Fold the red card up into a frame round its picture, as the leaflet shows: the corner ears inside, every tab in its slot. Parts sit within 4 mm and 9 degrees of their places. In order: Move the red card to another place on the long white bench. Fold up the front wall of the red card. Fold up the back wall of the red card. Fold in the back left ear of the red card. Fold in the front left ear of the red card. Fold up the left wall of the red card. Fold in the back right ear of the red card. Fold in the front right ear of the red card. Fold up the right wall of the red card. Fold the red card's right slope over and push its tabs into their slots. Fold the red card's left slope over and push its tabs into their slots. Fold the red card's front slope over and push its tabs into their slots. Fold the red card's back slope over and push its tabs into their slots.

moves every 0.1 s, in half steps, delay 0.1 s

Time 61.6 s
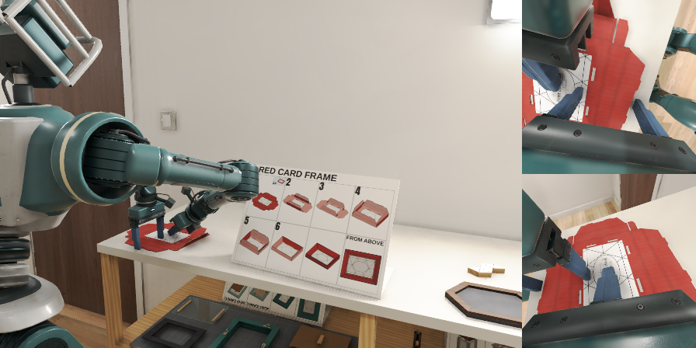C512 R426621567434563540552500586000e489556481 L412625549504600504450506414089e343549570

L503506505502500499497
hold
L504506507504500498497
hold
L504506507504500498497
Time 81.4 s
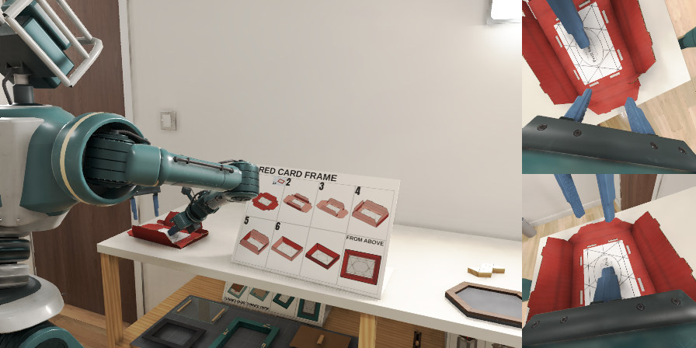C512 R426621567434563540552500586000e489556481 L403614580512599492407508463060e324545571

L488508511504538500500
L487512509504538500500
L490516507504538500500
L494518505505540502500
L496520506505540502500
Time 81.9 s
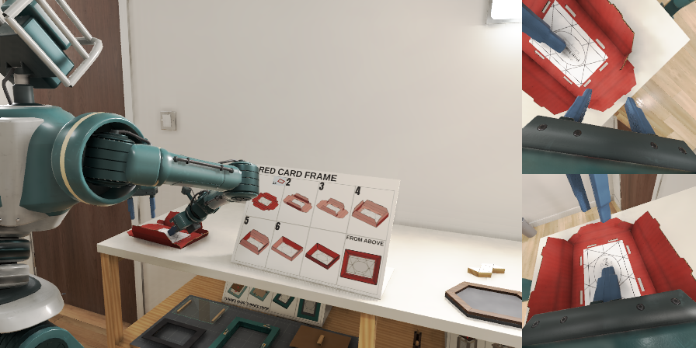C512 R426621567434563540552500586000e489556481 L400616582509599493400509498060e322545571

L498520505504538500500
L497518504504538500500
L499518503504538500500
L501516502504540500500
L501512502504536500500
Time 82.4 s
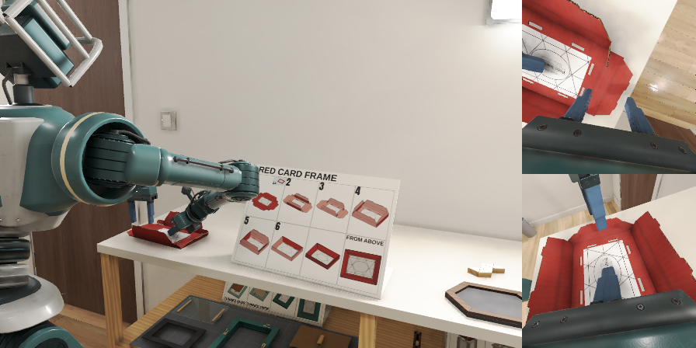C512 R426621567434563540552500586000e489556481 L400620582506600495406508533060e323547571

L501506502503522501500
L501504502501508502500
hold
hold
R501514493 L502512499505500511500
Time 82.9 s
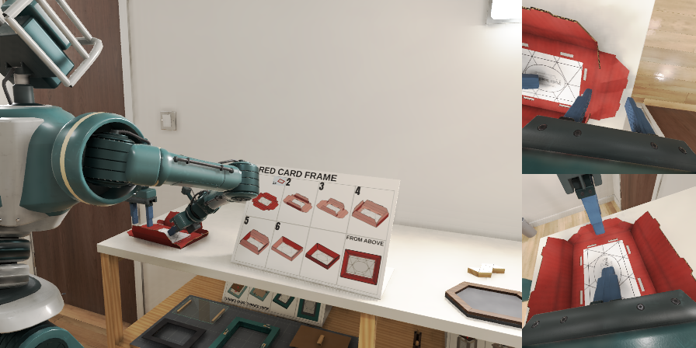C512 R426621567434563540552500586000e489556481 L400622582505600496413506549060e324547571

R501502493 L504520498511500521500e544494502
R500494496496500497500 L504520498509500518500e541498501
R500490500 L502514499e518500500
R500490500 L497514499
L496516500
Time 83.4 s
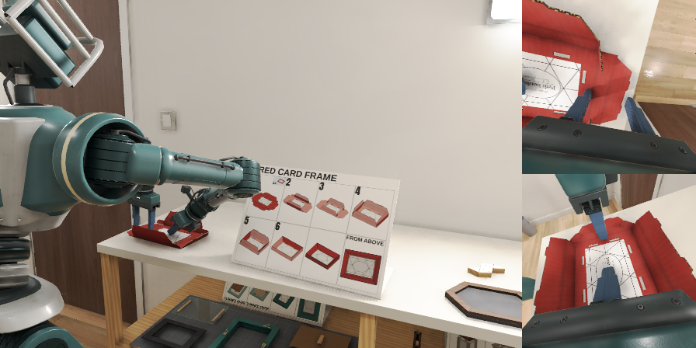C512 R426619567434565539552501586000e490554481 L400625582495600502413495549060e330546571

L485516506
L472514512
L460514518
R499502503 L456514520
R501508502 L465514516
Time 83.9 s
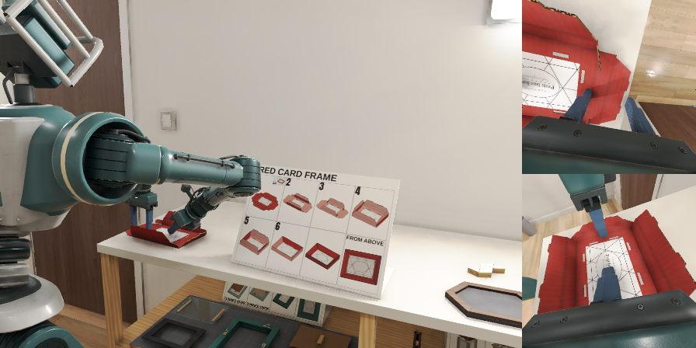C512 R426619566434565539552501586000e490553481 L397625584497600501413497549061e327546571

R500514500 L478512509499500503500
R500524500 L487500505494500492500
R498530501 L490488503489500483500
R500530496 L499486503492500484500
R501530493
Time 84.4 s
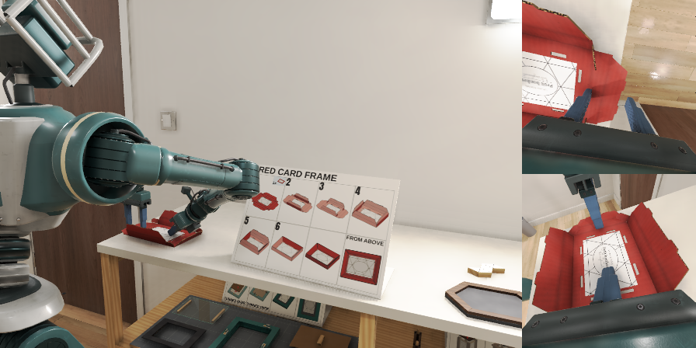C512 R426621567434564540552500586000e489556481 L393624586503600497413504549060e319546571

hold
L501502502
L501502502499500498514
L504504500495500491500
L507508496490498485500
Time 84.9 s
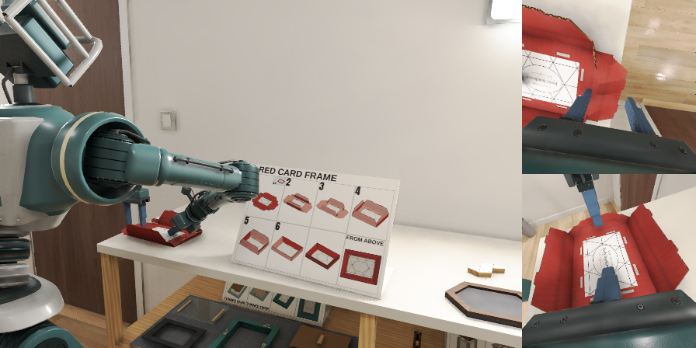C512 R426621567434563540552500586000e489557481 L393623586507600495413508549064e317546571

L507512496488498481500
L505516497489500483500
L509514495495500489500
L512508494498500496497
L515502494
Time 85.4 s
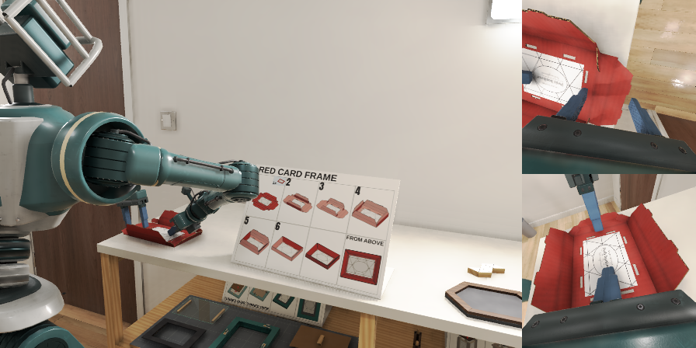C512 R426621567434563540552500586000e489557481 L395625584520597488415523547074e313549569

L512502496500500500497
hold
L504502500500500500497
hold
L506500499500500500497
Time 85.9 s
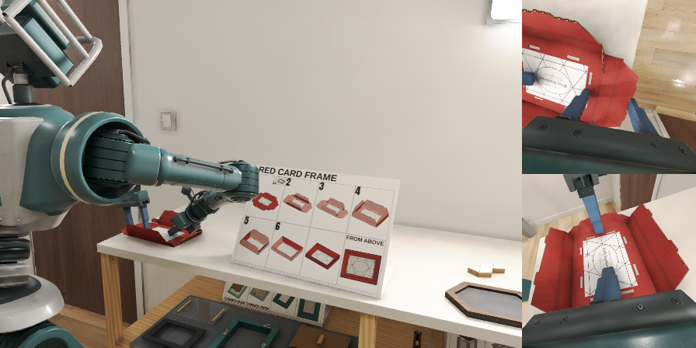C512 R426621567434563540552500586000e489557481 L396625583520597488415523547067e314550570

hold
L508500498499502498497
hold
L510500497499500498497
hold
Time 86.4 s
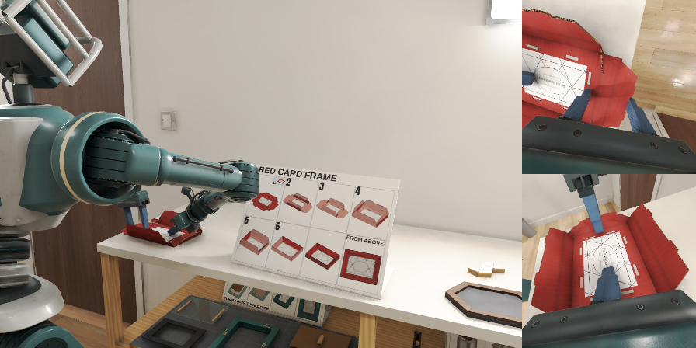C512 R426621567434563540552500585000e489557481 L396625583519598489415522547063e314550570

hold
L512496496
L513490495500502500500
L515484494502502504500
L516484492503502505500
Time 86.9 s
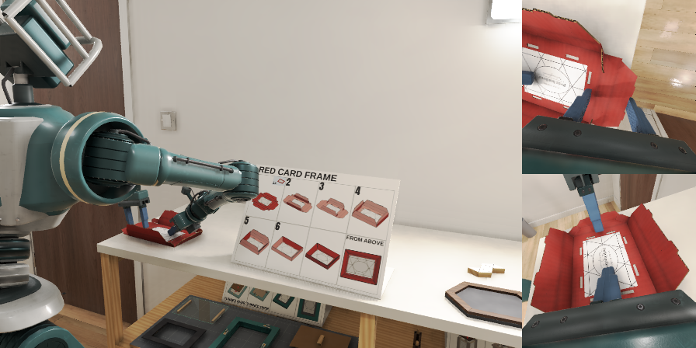C512 R426621567434563540552500585000e489557481 L396625583518598489414521547062e315549570

L520488490504500507500
L521492489505500509500
L525498487505502511500
L527506486505502511500
L525516487502500508500
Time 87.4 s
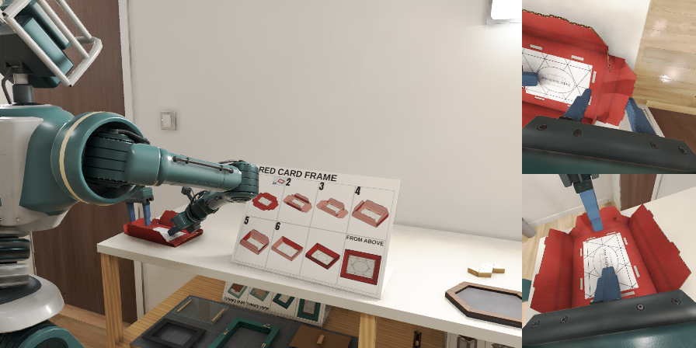C512 R426621567434563540552500585000e489557481 L398621582509599495413510548061e321546571

L518522491
L514520493500500500500
L512514494
L512506496
hold
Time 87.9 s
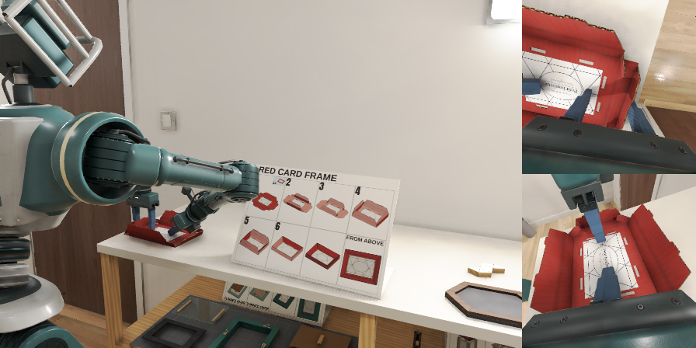C512 R426621567434563540552500585000e489557481 L402625580504600497413505548061e327548571

L510496497
L510490497
L513484495
L517482494
L520484492
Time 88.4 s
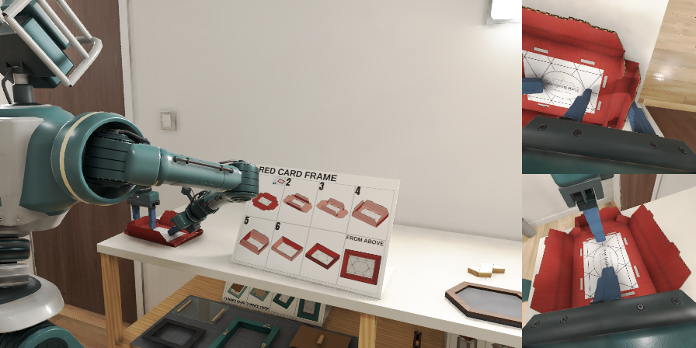C512 R426621567434563540552500585000e489557481 L402623580504600497412505548062e327547571

L524488490
L528494488
L529502487
L529510487
L523514493
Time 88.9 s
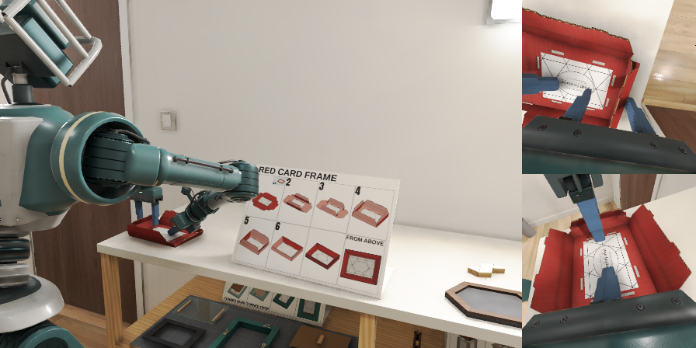C512 R426621567434563540552500585000e489557481 L406619578503600497412504548061e331546571

L501510506
L477496521
L469470523
R501526493 L480448513498498496500e472468503
R503508489 L495454503494486496500
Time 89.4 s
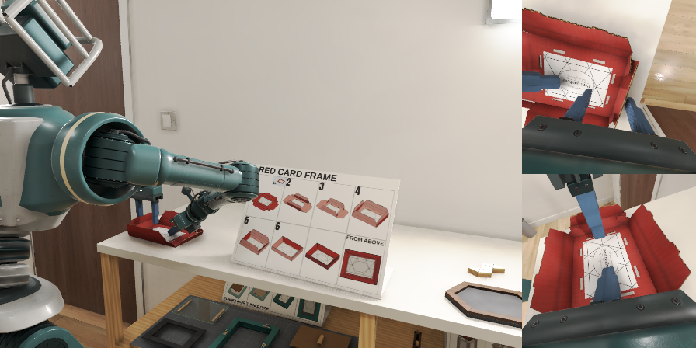C512 R426621568434563540552500585000e489557481 L405616579505600496413506548060e328544572

R506488490495500496540 L504478500487474497500
R508480494494500492540 L508494498486466498500
R511480495495500489540 L511500495486466498500
R516488492491498487540 L511504495487466496500
R522490491491498487532 L511508495487466496500
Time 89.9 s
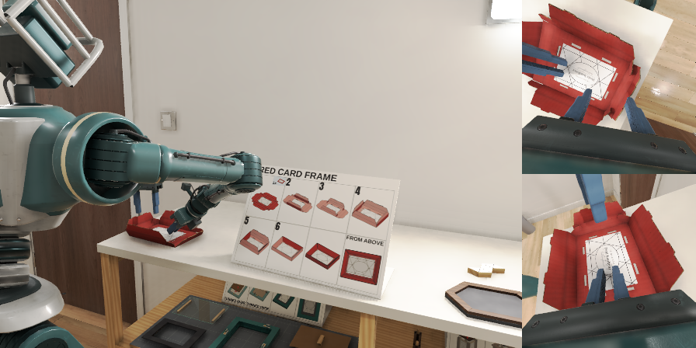C512 R427618566437568538552501586018e491550481 L405610579508599489404511527060e327542572

R522488491493498486500 L507512496486464498500
R522490491494500488500 L507512496486464498520
R521490494492500488500e497458508 L505514497487466496500
R521492494491500487500e496458509 L505514497487466496500
R521490496493498486500 L504514498487466496500
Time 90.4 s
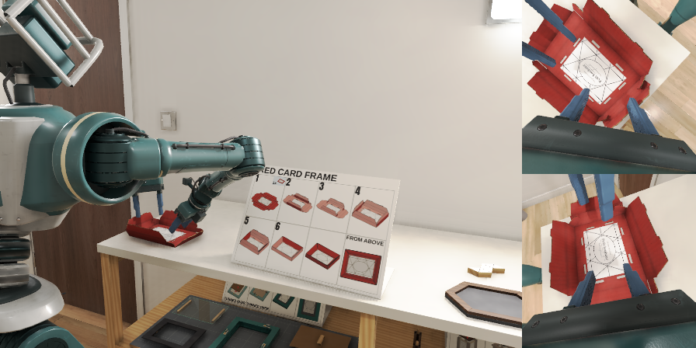C512 R433615563445577532551501586050e491540483 L407613578516597480401515494073e325545571

R521490496494498488500 L504514495487466496500
R523490502494500488500 L503512496486466498500
R524492503491500487500 L503512496486466498500
R525492505491498487500 L505514497487464496500
R524492508494498488500 L505514497487464496500
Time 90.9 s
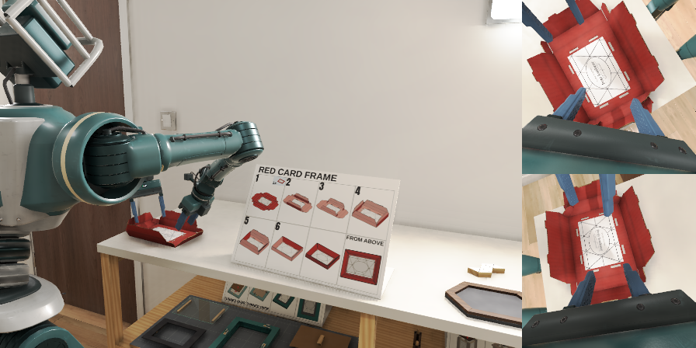C512 R438612563454585526551501586050e490532485 L408616577526593474409515462080e322549571

R522496509494500488500 L505514497487466496500
R520496512493500486500 L504514498487466497500
R519498515493500486500 L504514498486466498500
R518500518493500486500 L504512498485466497500
R520504517492500488500 L502512499487466496500e480502497
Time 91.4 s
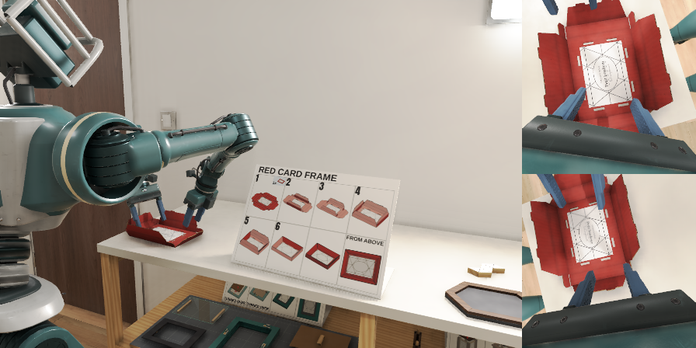C512 R444611566464591520550501586050e486528489 L408620577536589473426511434080e318553570

R520504517492498488500 L501514497487466496500e479506495
R517508516494498488500 L504512498487466496500e481510494
R515510517493500486500 L502512499487468497500e484508495
R509518513493500486500 L504514498493480499500
R505522511494500488500 L503518496497492499500
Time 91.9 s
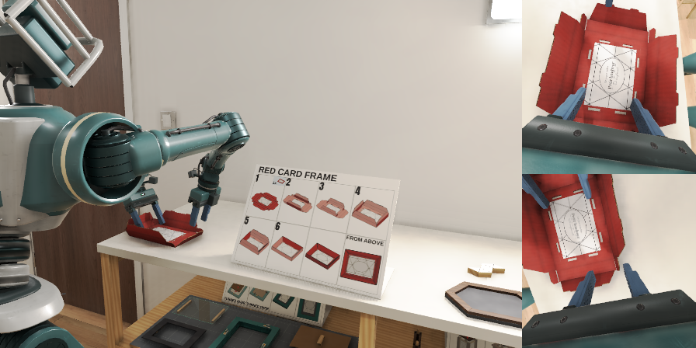C512 R449612570475596513550501587050e480528495 L408623576547585475449503414080e314554568

R503520505494500488500 L504526498
R501514502494500488500 L501528502500500500500
R501508502495498491500 L500532500
hold
hold
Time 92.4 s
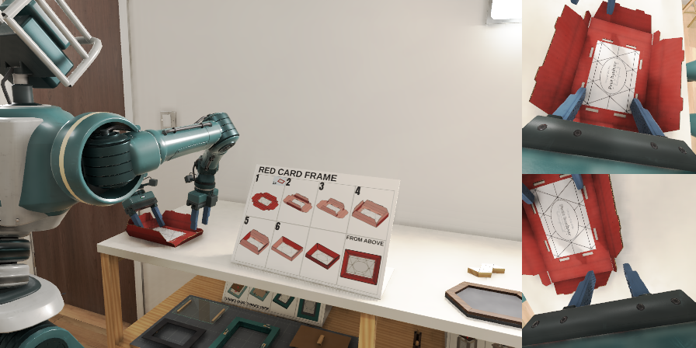C512 R449616571485599508549501587050e474529500 L409625576549583476453502412080e314556568

hold
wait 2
R502504504
R502506504
hold
hold
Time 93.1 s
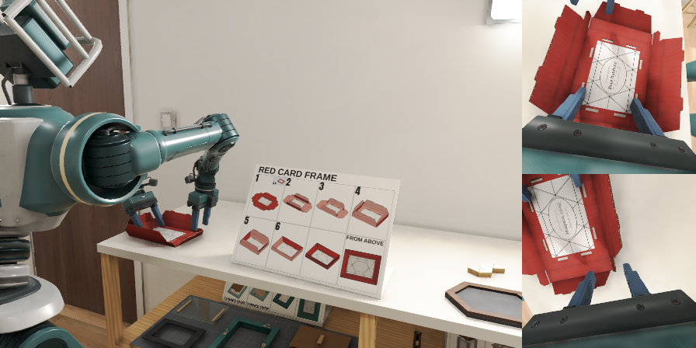C512 R449617571485599508549501587050e474530500 L409625576549583475453502412080e314556568

hold
R499520503
R495536496
R486530473
R476510458e522486482
R474500466e518490486
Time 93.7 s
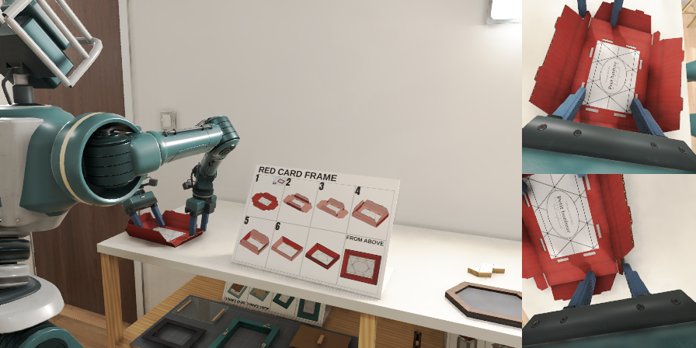C512 R447621568485599508549501587051e474531500 L409625576549583475453502412080e314556568

R471502483e503492496
R470500499
R469502505
R470500516
R472496524
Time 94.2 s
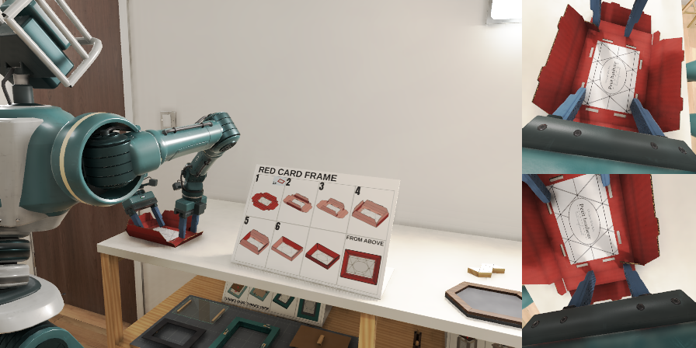C512 R440621565485599508549501587050e475529499 L409625576549583475453502412080e314556568

R484478513
R498462487
R516464452
R521482422
R508496406e550470449
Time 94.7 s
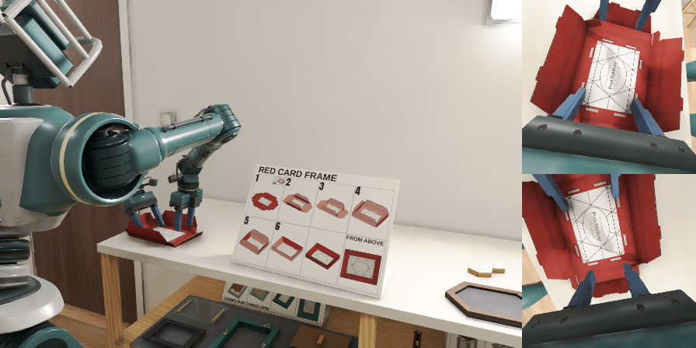C512 R438614560485599508549500587050e476524498 L409625576549583475453502412080e314556568

R488504412e541482457
R481524438e523508479
R486542469e512530496
R490540494e505534504
R497528511e495526512
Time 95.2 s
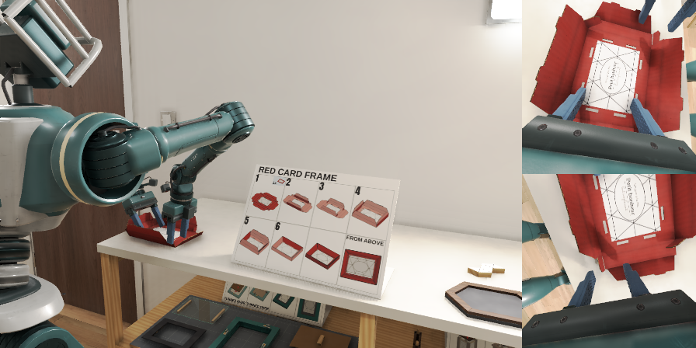C512 R435619543485599508549501587050e484522490 L409625576549583475453502412080e314556568

R509514536
R520506553
R515502551
R500504538
R489502531
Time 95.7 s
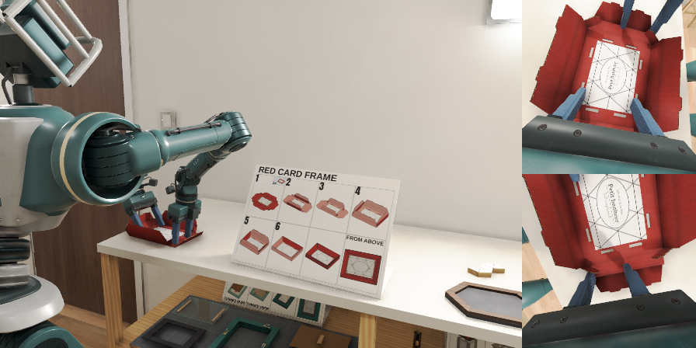C512 R437621552485599507549501587050e482528493 L409625576549583475453502412080e314556568

R482502527
R472502521
R467498515
R481480516
R504462521500498500510
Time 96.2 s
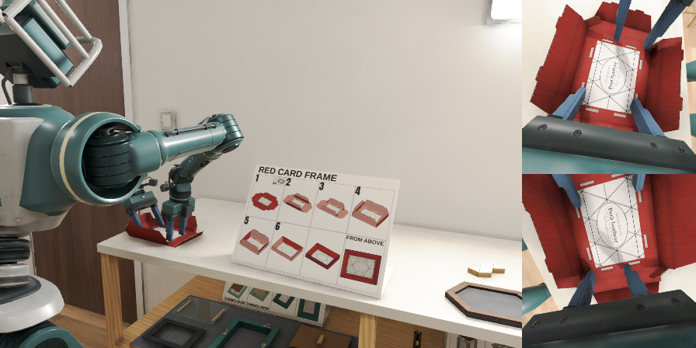C512 R431620557485599507549501587050e477530497 L409625576549583475453502412080e314556568

R514466515502484499500
R514484506501470497500
R513496504500462496500
R516496505502460495500
R516494505503460496500
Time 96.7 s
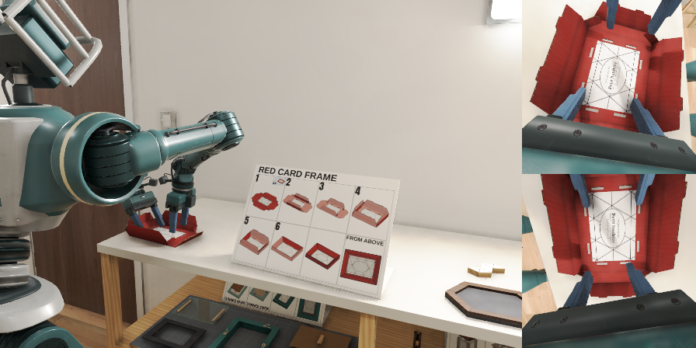C512 R433614559486599505529499596060e478528497 L409625576549583475453502412080e314556568

R517496503503462496500
R516498501501462497500
R516496501502462495500e500496500
R518496500502462495500e500494500
R517498498503460496500
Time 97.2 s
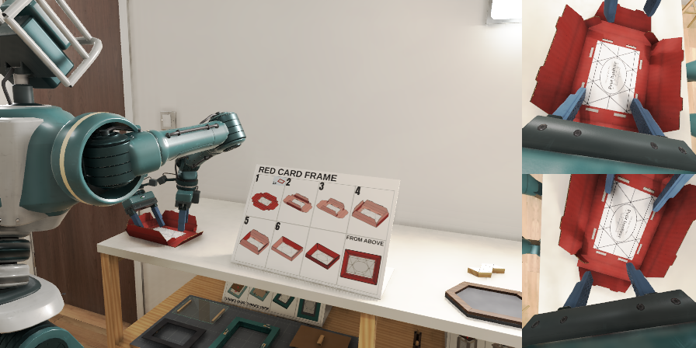C512 R437612559489599503495496600060e479528496 L409625576549583475453502412080e314556568

R517500498501460497500
R516504496502462495500
R514506497502462495500
R513506495503462496500
R513508495501460497500
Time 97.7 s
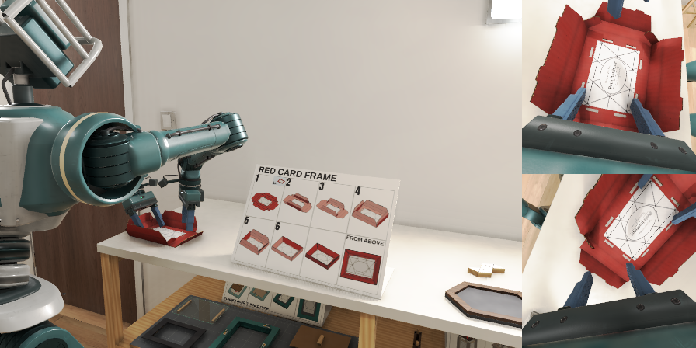C512 R440612557492600502460495591060e480528494 L409625576549583475453502412080e314556568

R512510496500460496500
R509514500502462495500
R508516503503462496500
R505518502503462496500
R505518502503462496500
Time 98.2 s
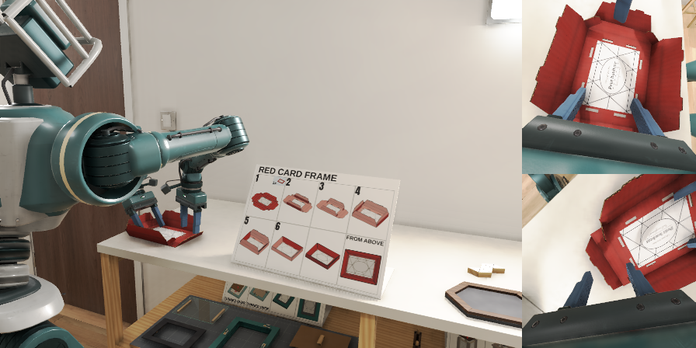C512 R442614555495600502430495572060e481530494 L409625576549583475453502412080e314556568

R504516503502460495500
R504512503500464496500e494500505
R502506504501478497500
hold
R501504502500498500500
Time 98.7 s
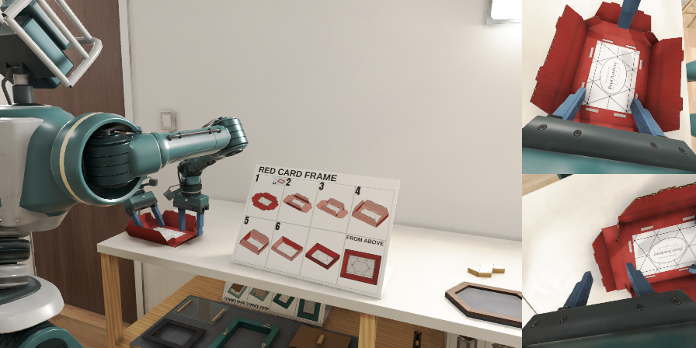C512 R442617555498600503413497550060e481531495 L409625576549583475453502412080e314556568

hold
hold
R496514505
R490526507
R482526514
R476518519
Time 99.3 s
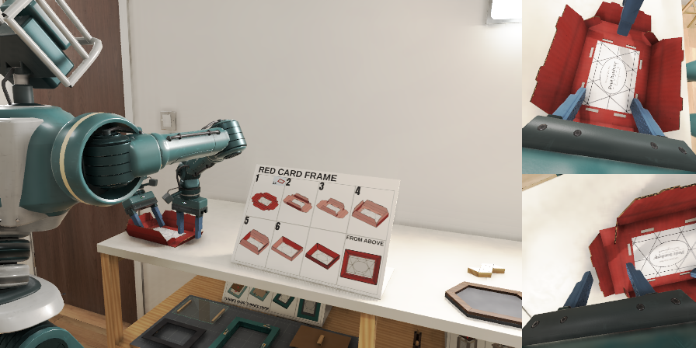C512 R441620555498600502413497549060e480533496 L409625576549583475453502412080e314556568

R472514516
R475512513
R480512510
R487508509
R488506508
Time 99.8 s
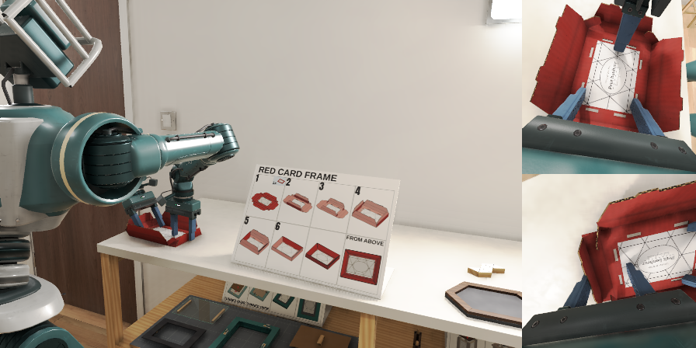C512 R435622558498600503413497549060e475536500 L409625576549583475453502412080e314556568

R488506508
R488506508
R488502508
R488496508
R488490506
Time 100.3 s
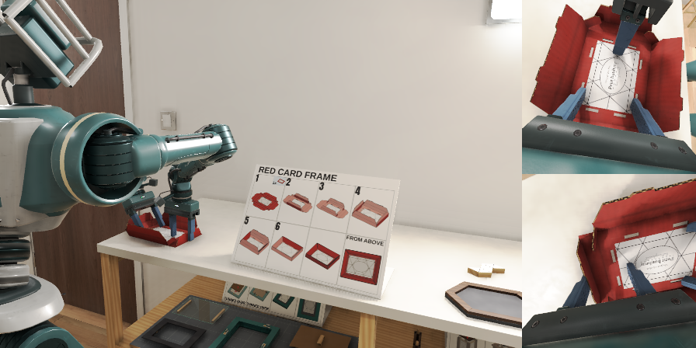C512 R435623559500600502413499550062e473536501 L409625576549584476453502412080e314556568

R486486507
R482486509
R478486514
R474488515
R471496517
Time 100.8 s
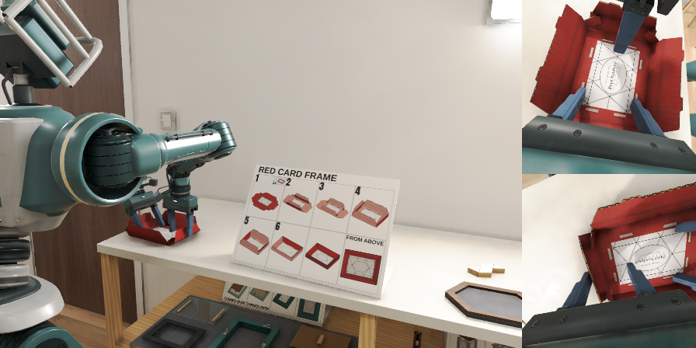C512 R433618560500600502413499550062e473534501 L409625576549584476453502412080e314556568

R471506517
R473512518
R481518512
R508516498500500504500
R534512483499500503500 L498526501
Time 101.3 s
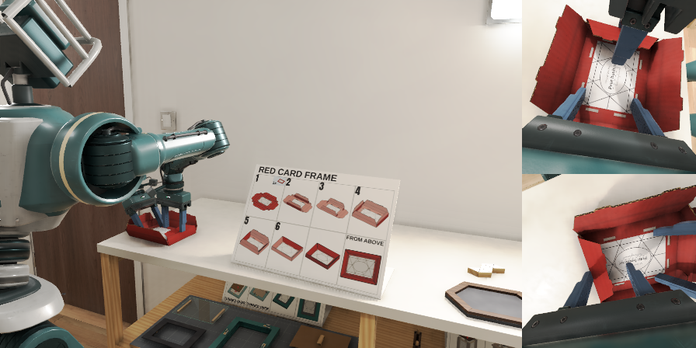C512 R427617563499600502413498549060e468534504 L409625576550583475453502412080e314556568

R548522475496500497500 L494502505
R543534478495500494500 L489474510503500505500
R524534490496500493500 L484458513507500514500
R507530496e494510505 L479458511515500526530
R500522500e492506506 L473478514519500533500
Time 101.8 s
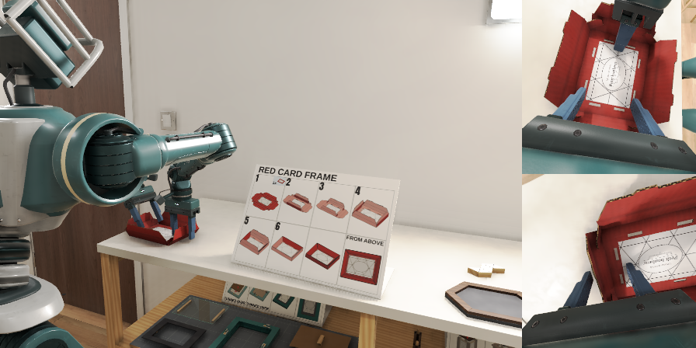C512 R435623558503600499413503549060e473535501 L406619578543587478453502412081e313553569

L469492518520500535500
L470502516518500536500
L475506513516500532500
L486506507511500521500
hold
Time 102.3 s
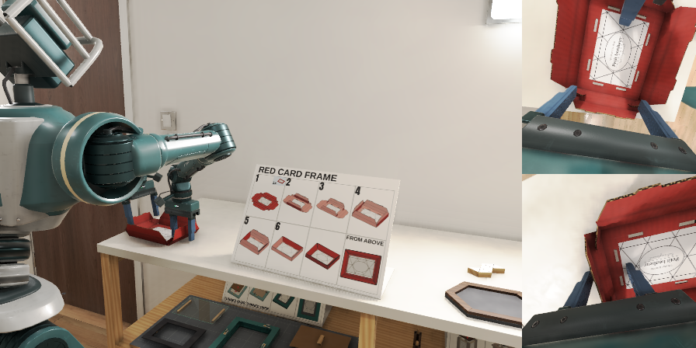C512 R435623558502600500413502549060e472536501 L399617581516599494452503412110e319544571

R502512499
hold
L501504502
L499516503
L499526503
L501524502
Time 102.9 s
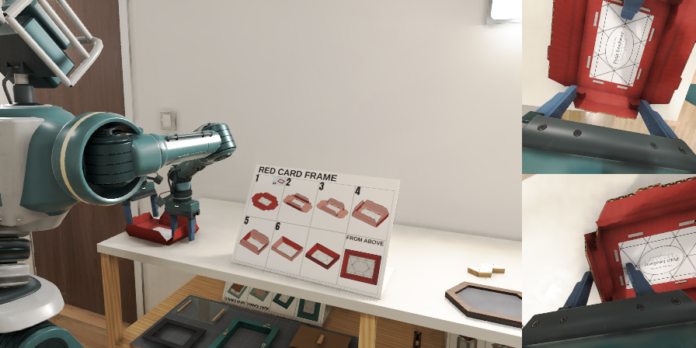C512 R435623558502600500413502549060e472536501 L398619582514599495452503412110e320544571

L504518500
hold
L505518497498502501492
L504520495
L506518495496500502488
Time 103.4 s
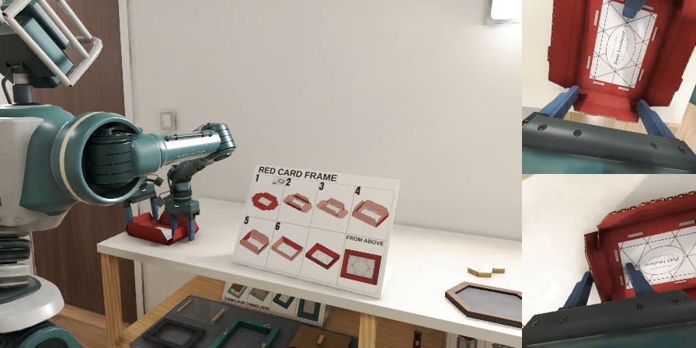C512 R435623558502600500413502549060e472536501 L399620582515599496452504413100e321545571

L504516495
L504514500
L504516500
R501506502 L504518500
R496478506500500504500
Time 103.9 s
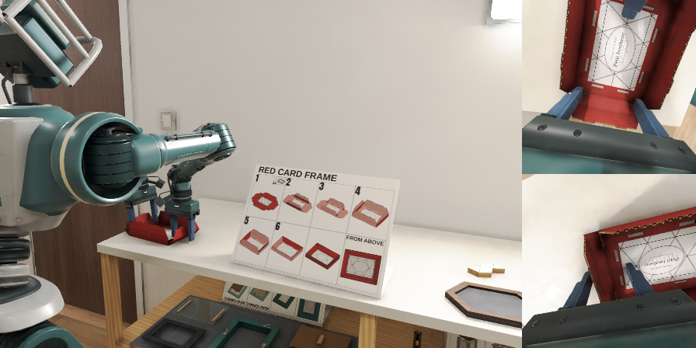C512 R435623558502600500413502549060e472536501 L399622581514599495452503412091e322546571

R490444512505500509500 L503518501499500498500
R487422514
R488428508502500504463
R512452494504500512500
R543476478508500520500
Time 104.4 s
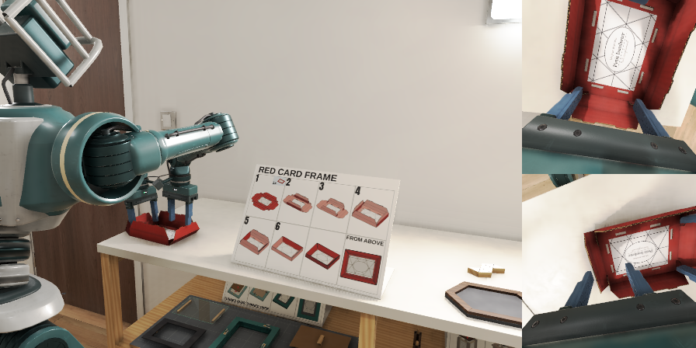C512 R433608560497600503413496549053e474529500 L400622581514599495452502412091e322546571

R559494470512502523500
R558506473513500525500
R546526476513500525500
R534544483512500523500e541536448
R518550491512500523500
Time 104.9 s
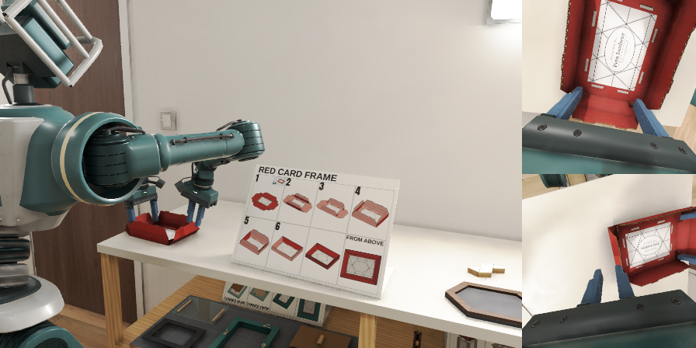C512 R446609553476596515417472548023e491532483 L400622581514599495452502412091e322546571

R506544499512500523500
R501528502507500514500
R501510502503500505500
R502502504
R501502502
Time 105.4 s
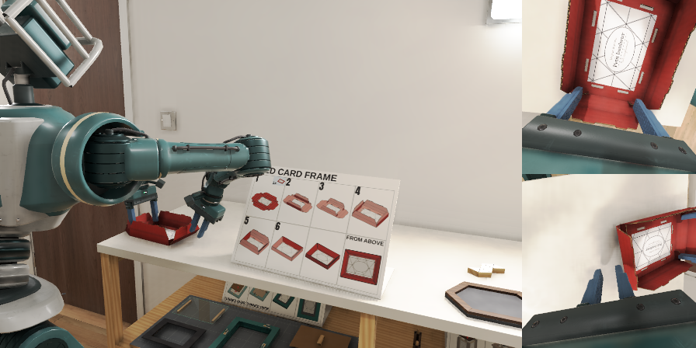C512 R447616552464591521421459545023e495540476 L400622581514599495452503412091e322546571

R497502504
R479504511
R463506519
R459508521
R471508517
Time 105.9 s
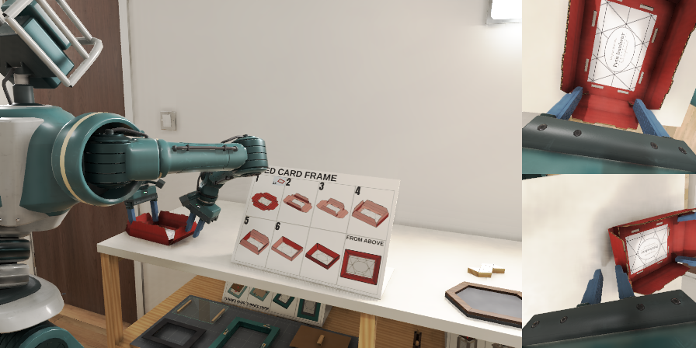C512 R442616554464591521421459545023e494541479 L400622581514599495452502412091e322546571

R481514512
R487518509
R487514509495500494500
R487514509490500485497
R487514509485500476507
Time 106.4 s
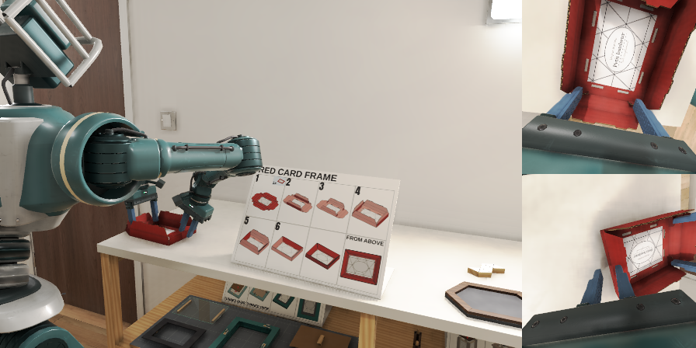C512 R437617557466592520420461546024e490542484 L400622581514599495452503412091e323546571

R490514507483500471500
R490514507482500469500
R492510506483500466496
R496508505484500468500
R498506505486500473492
